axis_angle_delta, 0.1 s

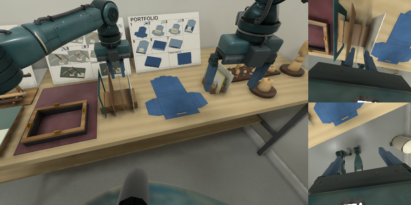R 392 -234 256, 0 0 -100, 0 -100 0, 110. L 602 82 170, 1 -1 -100, 15 -99 1, 28. Base. Camera 110 -8 489, 71 -7 -70, -10 -99 0

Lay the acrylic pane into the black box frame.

right position: 0.0 0.0 0.0
left position: -0.1 0.1 -1.7; rotation: 0.74 0.68 -0.01 0.6
base: 0.0 0.0 0.0
